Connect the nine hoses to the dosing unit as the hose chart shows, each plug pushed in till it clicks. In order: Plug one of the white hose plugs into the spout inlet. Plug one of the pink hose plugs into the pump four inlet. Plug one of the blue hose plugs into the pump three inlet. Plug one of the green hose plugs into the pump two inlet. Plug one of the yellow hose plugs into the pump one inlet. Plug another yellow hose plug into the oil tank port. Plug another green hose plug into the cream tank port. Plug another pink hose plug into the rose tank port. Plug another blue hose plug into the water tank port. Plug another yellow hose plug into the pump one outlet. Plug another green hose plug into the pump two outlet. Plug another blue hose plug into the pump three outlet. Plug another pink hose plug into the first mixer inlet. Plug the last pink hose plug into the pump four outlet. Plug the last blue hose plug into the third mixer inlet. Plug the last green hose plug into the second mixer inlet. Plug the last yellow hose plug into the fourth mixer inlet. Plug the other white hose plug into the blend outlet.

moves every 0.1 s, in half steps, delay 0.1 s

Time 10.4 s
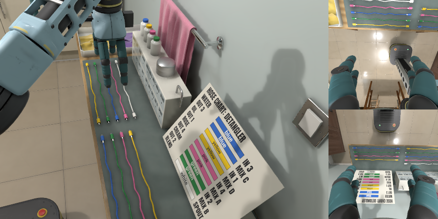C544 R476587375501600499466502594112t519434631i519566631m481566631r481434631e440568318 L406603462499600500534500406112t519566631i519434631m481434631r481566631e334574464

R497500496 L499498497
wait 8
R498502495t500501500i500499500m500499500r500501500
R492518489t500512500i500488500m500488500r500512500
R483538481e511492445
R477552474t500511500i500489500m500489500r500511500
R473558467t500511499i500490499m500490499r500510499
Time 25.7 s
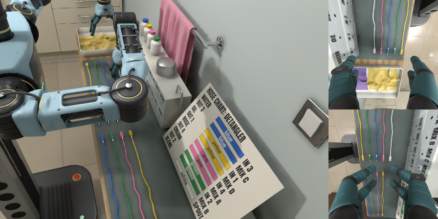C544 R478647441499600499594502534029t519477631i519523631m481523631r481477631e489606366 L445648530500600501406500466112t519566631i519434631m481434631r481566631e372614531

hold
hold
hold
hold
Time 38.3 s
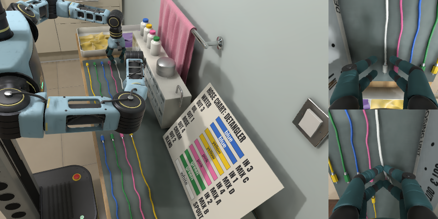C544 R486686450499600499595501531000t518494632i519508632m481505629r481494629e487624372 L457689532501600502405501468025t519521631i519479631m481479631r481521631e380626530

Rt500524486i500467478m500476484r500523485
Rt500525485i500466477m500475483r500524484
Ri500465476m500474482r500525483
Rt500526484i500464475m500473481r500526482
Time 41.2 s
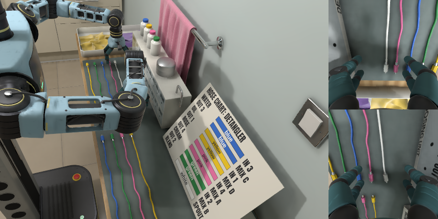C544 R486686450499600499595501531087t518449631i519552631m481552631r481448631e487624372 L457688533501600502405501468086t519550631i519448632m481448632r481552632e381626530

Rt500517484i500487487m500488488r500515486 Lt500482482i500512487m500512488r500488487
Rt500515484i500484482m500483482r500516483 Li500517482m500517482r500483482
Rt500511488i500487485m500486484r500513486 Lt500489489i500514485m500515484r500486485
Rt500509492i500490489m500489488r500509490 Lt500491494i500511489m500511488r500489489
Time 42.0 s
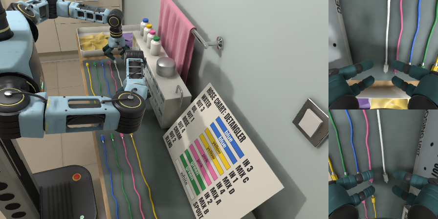C544 R486686450499600499595501531030t518478609i519524610m481524610r481476609e487624372 L457688533501600502405501468029t519522609i519476610m481476610r481524610e381626530

Rt500502500i500497499m500498499r500503499 Lt500498499i500503498m500503498r500497498
Rt500501500i500499500m500499500r500501500 Lt500500501i500501500m500501500r500499500
Ri500499500r500501500 Li500501500r500499500
Lt500500501i500500501m500500501r500500501
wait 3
R499502497500498500500 L497500496
R500506496500496500500 L496504498498500499500
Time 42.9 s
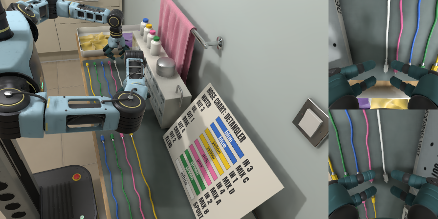C544 R486686450499600499595501531026t518479609i519521609m481522609r481479609e487624372 L457688533501600502405501468025t519521610i519479609m481479609r481521609e381626530

R500512496502492501500 L495508497
R502514496502492501500 L495510497497502501500
R502514496502492501500 L495512496
R502512496500492500500 L495512496
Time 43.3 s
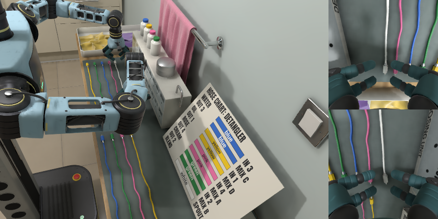C544 R486688449498600499594502535026t518479609i519521609m481522609r481479609e487625372 L456690532501600500405501469025t519521610i519479609m481479609r481521609e380626530

R502512496500492500500 L495512496500502500500
R500512496500492500500 L495510497
R500512496503492499500 L495510497500502500500
R500512496503492499500 L495510497498502499500
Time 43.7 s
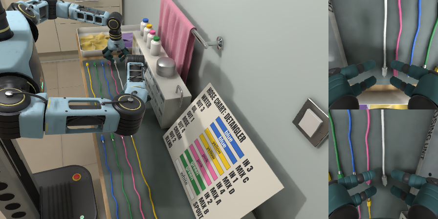C544 R486690449498600499592502539026t518479609i519521609m481522609r481479609e486626372 L456692532500600500405500470025t519521610i519479609m481479609r481521609e380627530

R500514496502492501500 L495510496
R500514496500492500500 L495510496498502499500
R500514496500492500500 L496510498
R500512496502492501500 L496510498500502500500
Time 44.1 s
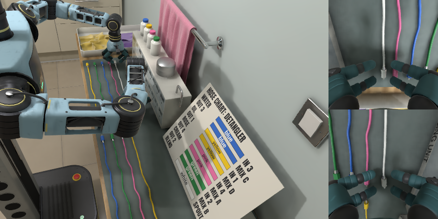C544 R486693449498600500590502544026t518479609i519521609m481522609r481479609e486627371 L455694532501600499404500471025t519521610i519479609m481479609r481521609e379627530

R502512496502492501500 L495510497500502500500
R503512495502492501500 L495510496500502500500
R500514496 L495510497500502500500
R499514497501496498500 L496510498
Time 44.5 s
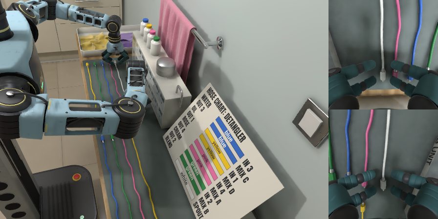C544 R487695448498600500588502548026t518479609i519521609m481522609r481479609e486628371 L454696532500600499404500472025t519521610i519479609m481479609r481521609e379627530

R499514497 L498512499
R499514497 L499512497
R499514497 L499514497
R499512497 L499512497
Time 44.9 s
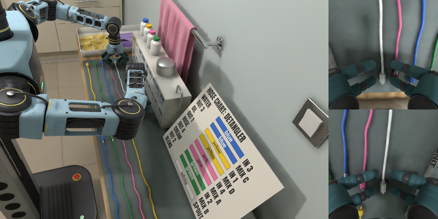C544 R487698448498600501587501549026t518479609i519521609m481522609r481479609e486629371 L454699532500600498404500472025t519521610i519479609m481479609r481521609e379628530

R499512497 L499512497
R498512499 L499510497
R499498497 L499498497
Lr500503502
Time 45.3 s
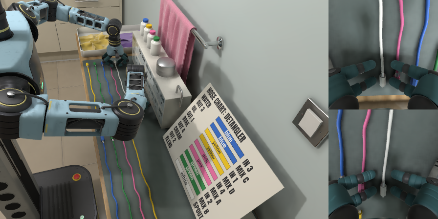C544 R487700448499600500587501549026t518479609i519521609m481522609r481479609e485631371 L454700532500600499404500472025t519521610i519479609m481479609r481519607e380629529

hold
hold
hold
hold
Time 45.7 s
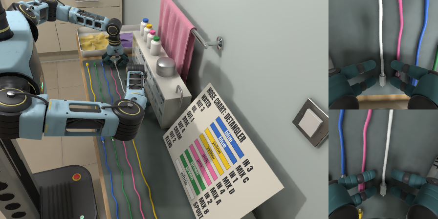C544 R487699448499600501587501549026t518479609i519521609m481522609r481479609e486630371 L454700532500600499404500472025t519521610i519479609m481479609r481521609e380628529

hold
R498502499 L501500498
R498504499 L504502500
R498506499 L508504502
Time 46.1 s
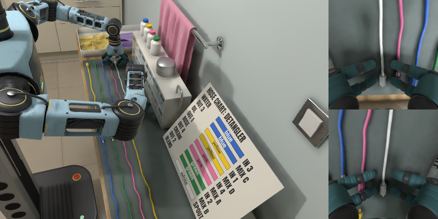C544 R487699448499600501587501549026t518479609i519521609m481522609r481479609e486630371 L454700532500600499404500472025t519521610i519479609m481479609r481521609e380628529

R499506497 L510506503
R499506497 L510506503
R499506497 L509506500
L507504499r500499500
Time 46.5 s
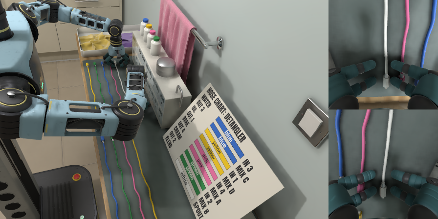C544 R487701448499600500587501549026t518479609i519521609m481522609r481479609e485631371 L456701533500600498404500472025t519521610i519479609m481479609r481522609e381630529

R498504499 L505504498
hold
R498502499 L501502498
R499502497 L499502497
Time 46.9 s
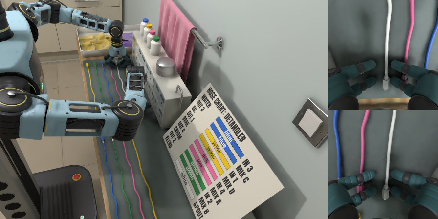C544 R487701448499600501587501549026t518479609i519521609m481522609r481479609e485631371 L457702533500600499404500472025t519521610i519479609m481479609r481521609e383631529

Rm500499500
R499498497 L499498497
hold
Rm500499501r500499501
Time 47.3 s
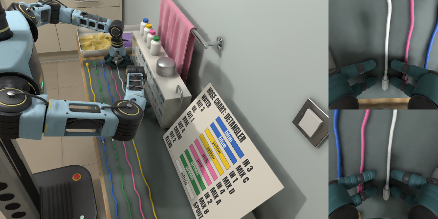C544 R487701448499600500587501549026t518479609i519521609m481521609r481479609e485632371 L457702533500600499404500472025t519521610i519479609m481479609r481521609e383631529

Lm500499500
Lr500501500
hold
hold
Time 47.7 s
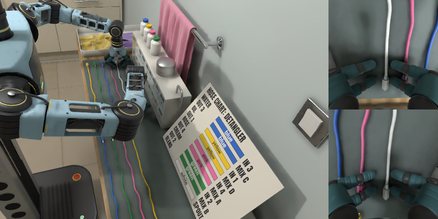C544 R487701448499600501587501549026t518479609i519521609m481521609r481479609e485631371 L457702533500600499404500472025t519521610i519479609m481479609r481521609e383631529

hold
Rm500501500
Rt500505500i500495500m500495500r500505500 Lt500495500i500505500m500505500r500495500
hold
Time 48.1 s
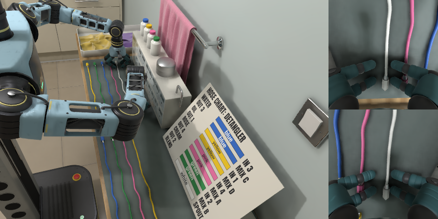C544 R487701448499600500587501549026t518479609i519521609m481521609r481479609e485631371 L457702533500600499404500472025t519521610i519479609m481479609r481521609e383631529

Rt500505500i500495500m500495500r500505500 Lt500495500i500505500m500505500r500495500
Rt500505500i500495500m500495500r500505500 Lt500495500i500505500m500505500r500495500
Rt500505500i500495500m500495500r500505500 Lt500495500i500505500m500505500r500495500
Rt500505500i500495500m500495500r500505500 Lt500495500i500505500m500505500r500495500
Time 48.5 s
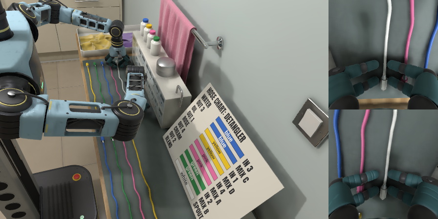C544 R487701448499600501587501549013t518486609i519515609m481515609r481485609e485631371 L457702533500600499404500472012t519514610i519485609m481485609r481515609e383631529

Rt500505500i500495500m500495500r500503500 Lt500495500i500505500m500505500r500495500
Rt500505500i500495500m500500499r500500499 Lt500495500i500505500m500499500r500501500
Rt500505500i500495500 Lt500494499i500505500m500499499r500501499
Rt500505500i500495500m500501499r500500499 L499500497t500494499i500505500
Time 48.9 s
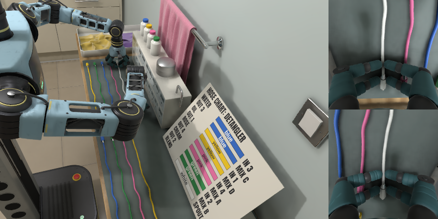C544 R487701448499600500587501549002t518492609i519510609m481513610r481486610e485631371 L457702533500600499404500472001t519508610i519491609m481486610r481514610e383631529

Rt500505500i500494500 Lt500496499i500506499
R498502499t500501499i500498498m500498499r500501499 L499500497t500498498i500503498m500503499r500497499
R500502500t500503497i500495496m500495498r500505498 Lt500496496i500505495m500506497r500494497
Rt500504496i500494495m500494497r500506497
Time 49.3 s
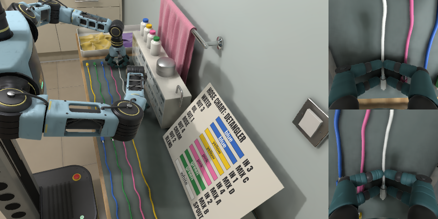C544 R487701448499600501587501549000t519493610i519509610m481514609r481486609e485631371 L457702533500600499404500472000t519507611i519491610m481487609r481514609e383631529

Li500505496
L499500497m500504498
hold
R499500497
Lr500496498
hold
R499502497
L499502497
hold
L498500499
